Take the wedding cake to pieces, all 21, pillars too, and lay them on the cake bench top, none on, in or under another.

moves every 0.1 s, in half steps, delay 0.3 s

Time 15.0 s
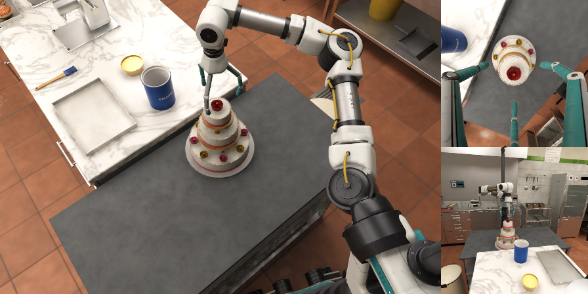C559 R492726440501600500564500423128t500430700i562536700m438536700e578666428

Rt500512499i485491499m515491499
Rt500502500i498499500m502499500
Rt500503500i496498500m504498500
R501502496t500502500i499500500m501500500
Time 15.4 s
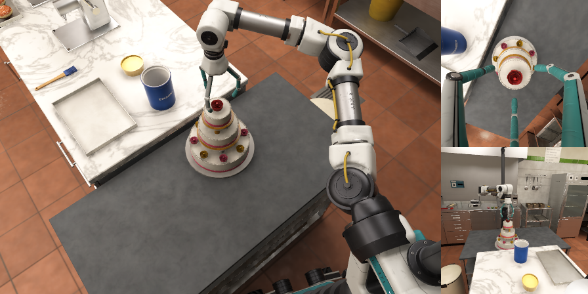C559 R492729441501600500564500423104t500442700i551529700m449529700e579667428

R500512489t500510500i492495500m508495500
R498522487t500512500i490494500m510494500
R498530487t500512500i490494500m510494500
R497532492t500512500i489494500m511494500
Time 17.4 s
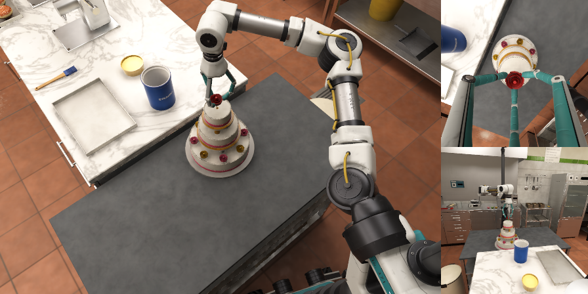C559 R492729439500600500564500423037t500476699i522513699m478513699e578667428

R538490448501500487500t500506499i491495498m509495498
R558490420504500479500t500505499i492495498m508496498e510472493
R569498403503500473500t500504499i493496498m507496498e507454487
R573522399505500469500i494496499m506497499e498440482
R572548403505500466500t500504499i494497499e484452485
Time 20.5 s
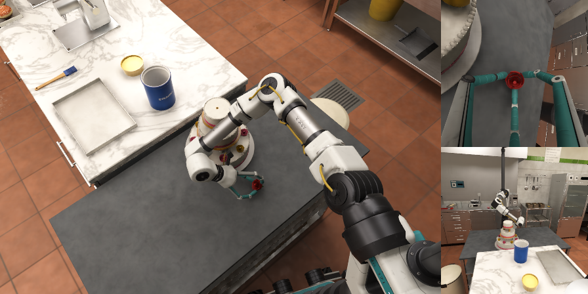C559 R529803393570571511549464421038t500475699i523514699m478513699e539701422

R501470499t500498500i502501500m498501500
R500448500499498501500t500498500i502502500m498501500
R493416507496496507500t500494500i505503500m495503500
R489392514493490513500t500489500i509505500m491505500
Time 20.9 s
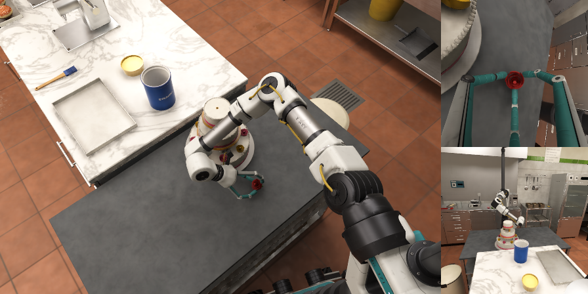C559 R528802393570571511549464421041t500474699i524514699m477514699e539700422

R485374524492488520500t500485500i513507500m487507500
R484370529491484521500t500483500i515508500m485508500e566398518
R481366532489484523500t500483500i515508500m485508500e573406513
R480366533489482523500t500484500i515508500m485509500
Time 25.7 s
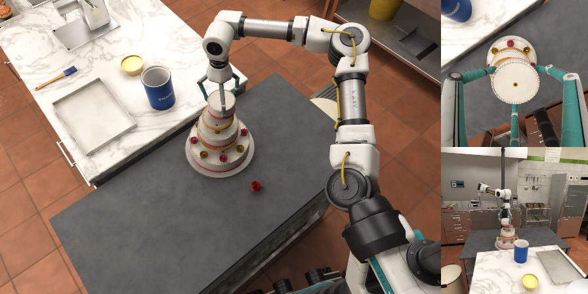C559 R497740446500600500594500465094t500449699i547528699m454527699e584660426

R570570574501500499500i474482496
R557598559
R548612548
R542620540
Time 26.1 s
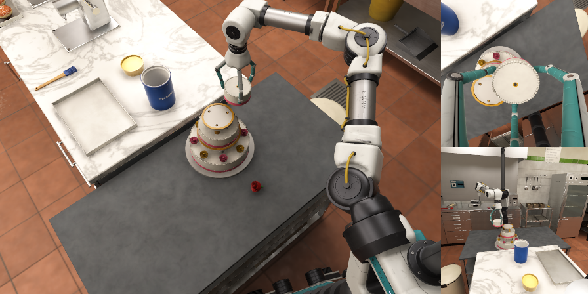C559 R512742462500600500594500465094t500449699i547528699m454527699e593660424

R541620536e492556514
R539620534e489562514
R539620534
R539620537
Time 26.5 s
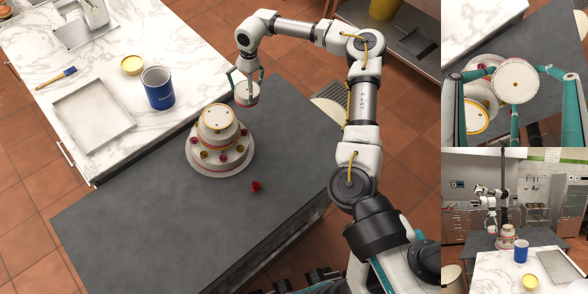C559 R521761472501600500594499465094t500448699i548528699m454527699e595666426

R536618537
R531608532
R523596522
R515576514
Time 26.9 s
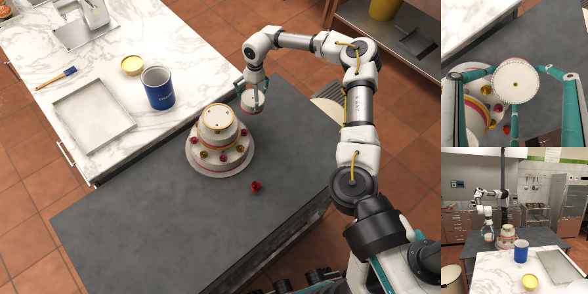C559 R527782478501600500594499465094t500448699i548528699m454527699e594675428

R509556505e475546506
R504532501e483534503
hold
hold
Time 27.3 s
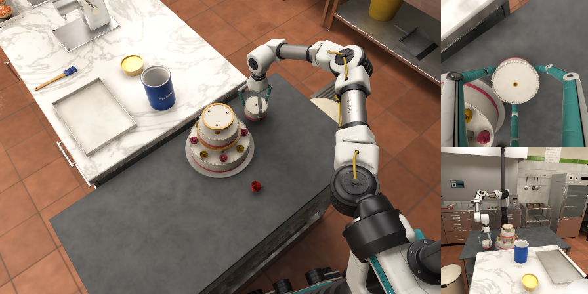C559 R532800483501600500594499465094t500448699i548528699m454527699e590683429

hold
Ri473484496
hold
Rt500510499i486492499m513492499
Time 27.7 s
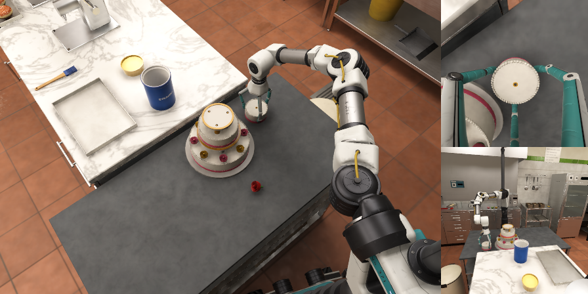C559 R532805484500600500594500465094t500448699i548528699m454527699e590686429

Rt500499500i500499500m500500501
R501492496i501500500m499500500
R500488497t500499500i501501500m499501500
R500476497t500499500i501501500m499501500
R500458497t500498500i502501500m498501500
R495438490t500491500i507503500m493504500
R484420479t500486501i511506500m489506500
R472406465t500484501i514508500m486507500
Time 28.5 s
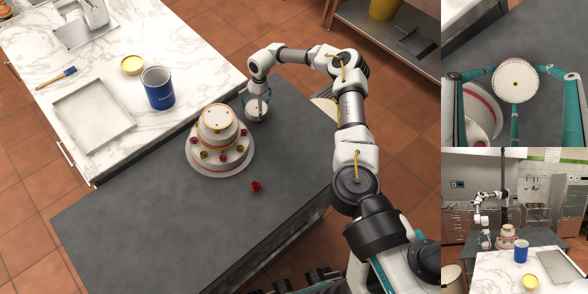C559 R532803484501600500594500465099t500446699i550529699m452529700e590685429

R459398450t500484500i514508500m486507500e500466497
R454394443t500484500i514508500m486508500
R450394442t500488500m490506500
R452392443i503502500
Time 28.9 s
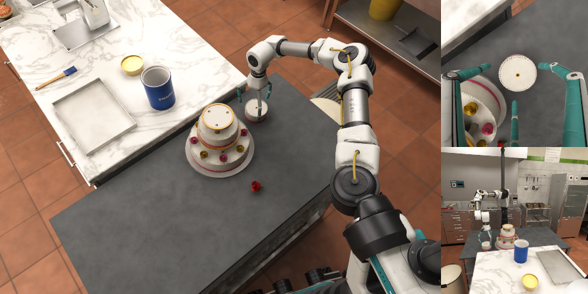C559 R530792482500600501594500465127t500431700i562535700m440535700e592679428

R447390442
R447390442
R449390444e480476498
R449392444
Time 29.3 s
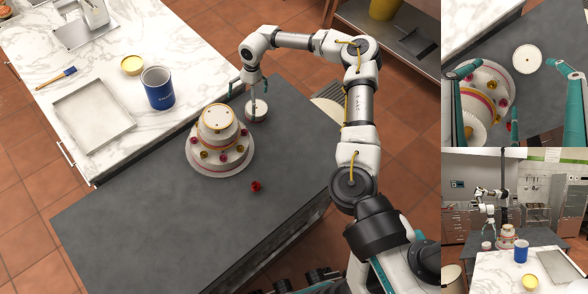C559 R522774473500600501594500465160t500413700i575543700m425543700e594671427

R447392442
R443408435
R433432423
R427468414
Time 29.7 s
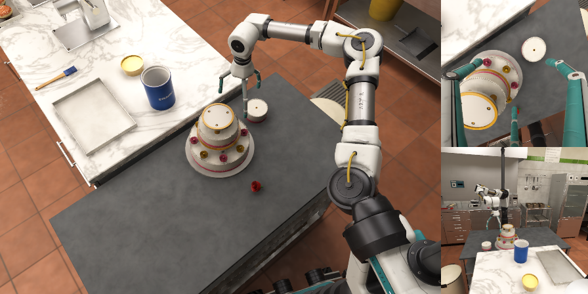C559 R513756464500600501594500465160t500413700i575543700m425544700e593664426

R421500409e437516512
R430524420e441526513
R447534442
R469528466
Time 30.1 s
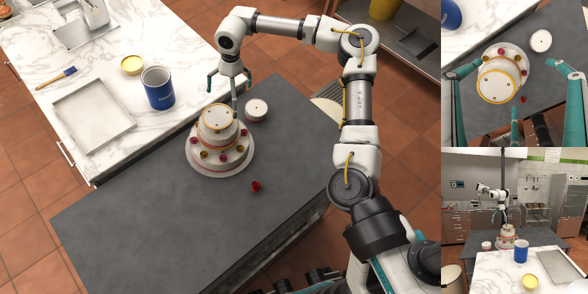C559 R503743452501600501594500465160t500413700i575543700m425544700e587661425

R487516482
hold
hold
hold
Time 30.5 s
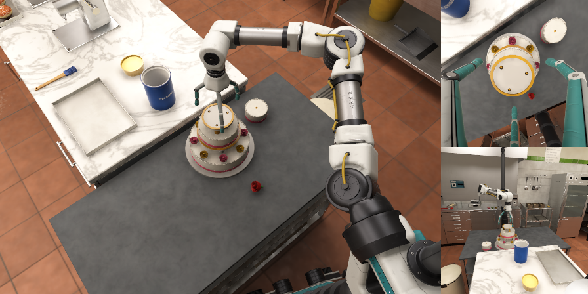C559 R493747442501600501594499465160t500413700i575543700m425544700e579664427

R500516497t500502500i498499500m501499500
R499532499t500508500i493496500m506496500
R498538496t500512500i490494500m509495500
R500528497t500511500i490494500m509495500
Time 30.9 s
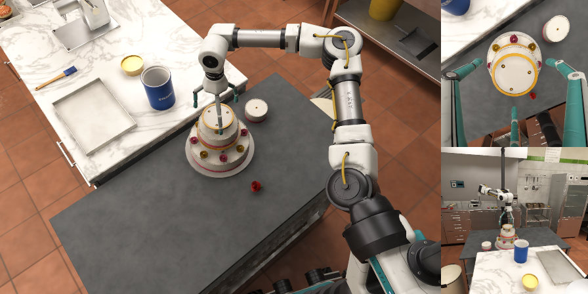C559 R492749440501600500594500465160t500413700i575543700m425543700e579664427

R501516496t500511500i490494500m509495500
Rt500511500i490494500m509495500
Rt500511500i490494500m509495500
Rt500504500i501501500m509495500
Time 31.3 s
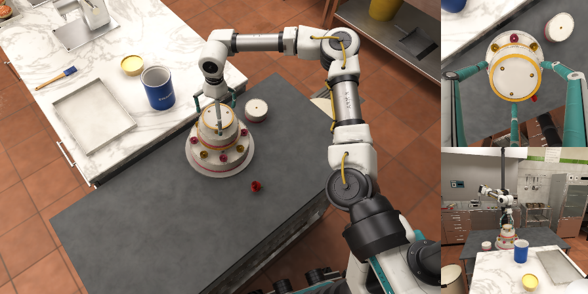C559 R491755440501600500594499465134t500427700i563536700m435537700e578665427

Ri496498500m501499500
R500496497t500506500i490494500m505497500
R500490497t500511500i483490500m511494500
R501480496t500512500m513493500
R501468496t500511500i484490500
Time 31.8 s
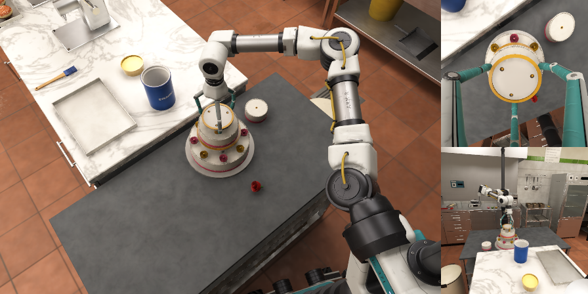C559 R491756440501600500594500465117t500436700i557533699m444532700e578665427

R503460494t500510500
R503468497
hold
hold
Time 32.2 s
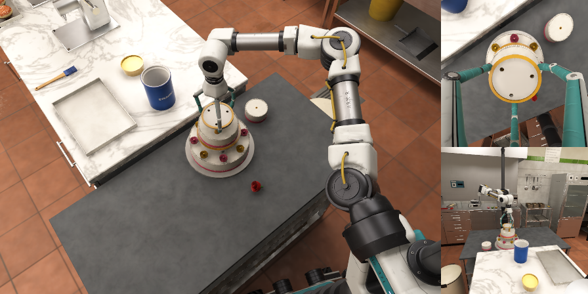C559 R491753440501600500594500465115t500437699i556533699m445532700e578665427

hold
hold
R528486502
R557476507e549490494
R592474516e580484488
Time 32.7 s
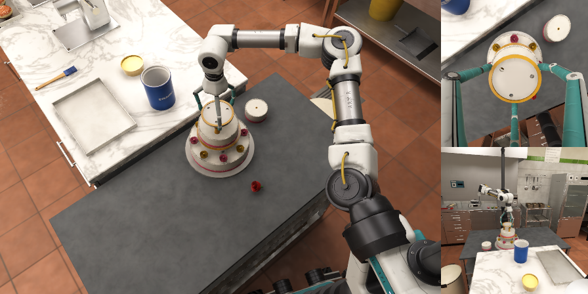C559 R491750440501600500594500465115t500437699i556533699m445532700e578664427

R617482522499500501500
R628498524
R631514524
R621542520
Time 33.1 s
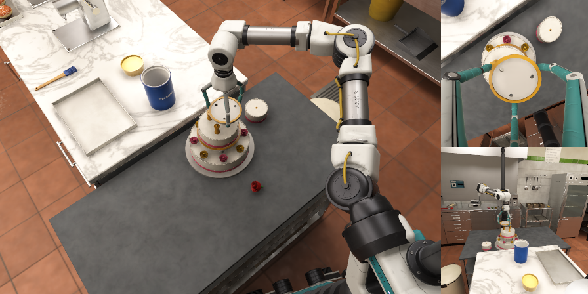C559 R501747442500600501594500465115t500437699i556533699m445532700e586662426

R607570518i485489500e573522484
R588596514e551534493
R571612512e537542499
R564618511e523542502
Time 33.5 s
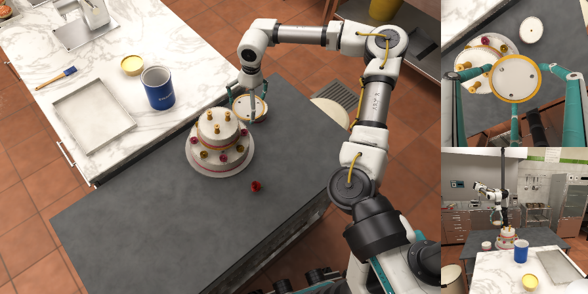C559 R522751446500600500594500465115t500437699i556533699m445532700e604658421

R561620508e519544504
R561618508e514546505
R561618508e514548505
R560616510e510552507
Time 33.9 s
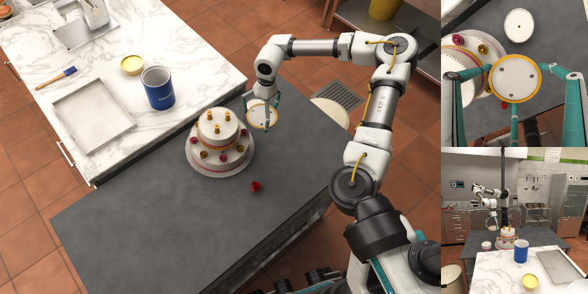C559 R535770449500600500594500465115t500437699i556532699m445532700e613664419

R558614511e507554507
R547604509e500552508
R534594505e492552512
R518576501e485548513
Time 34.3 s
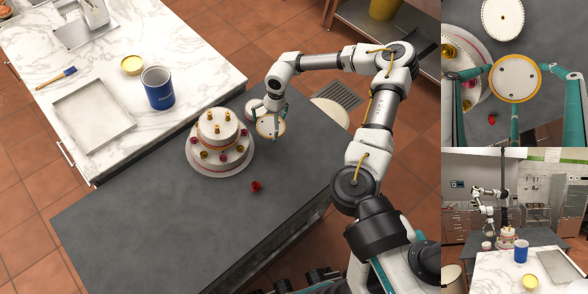C559 R546791451500600500594500465115t500437699i556532699m445532700e616671420

R508558500
R503534497
hold
R498502496
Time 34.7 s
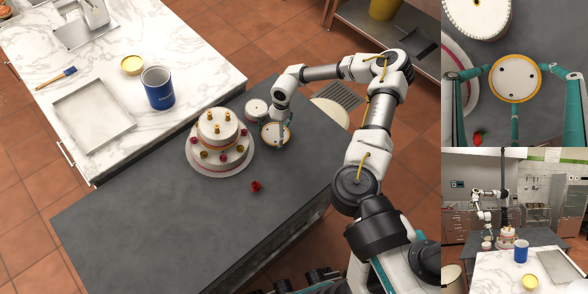C559 R551807453500600500594500465115t500437699i556532699m445532700e617679421

hold
hold
hold
R500496497t500508501i489493501m509495501
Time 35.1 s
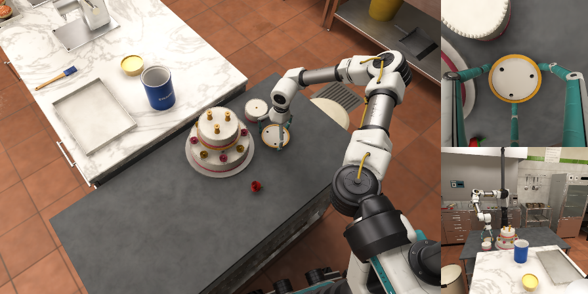C559 R552810453500600500594500465115t500437699i556532699m445532700e616681421

R500494497t500503500i496498500m503498500
R500492497t500499500i501500500m499500500
R499486499t500499500i501500500m499501500
R497468497t500498500i501501500m499501500
R494446497t500498500i502501500m498501500
R489416495t500494500i505503500m495503500e508466491
R481390493t500489500i509505500m491505500e511458488
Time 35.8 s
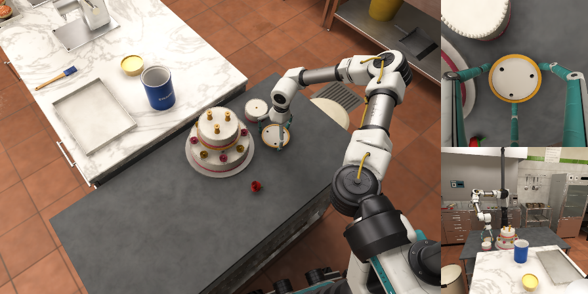C559 R552809453500600500594500465118t500435699i558533699m444533700e616681421

R477372492t500486500i512507500m487507500e511452486
R476364491t500485500i513508500m486508500e508450486
R477364489t500484500i513508500m486508500e505452486
R477366489t500486500i511506500m489506500e502452486
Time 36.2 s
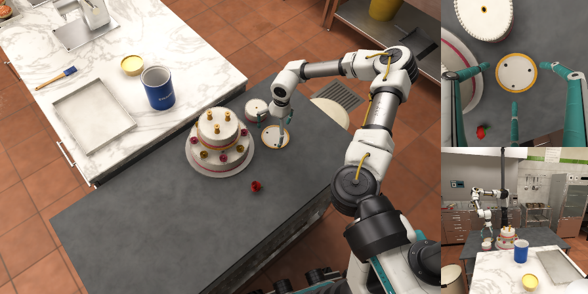C559 R550797452500600500594500465132t500428699i564537699m438536700e618674419

R474368489e497456489
R470368491e491460492
R462370491
R452374490
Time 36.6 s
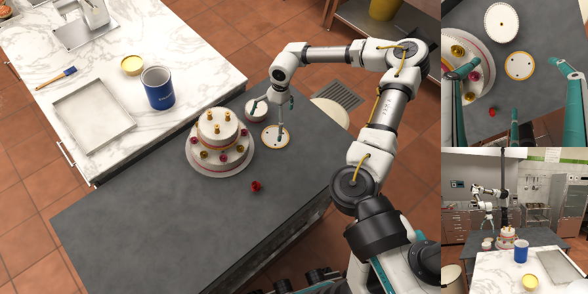C559 R546775451500600500594500465175t500406699i582547699m419547700e621665416

R430388487
R409408483
R388438476
R376466474e395502541
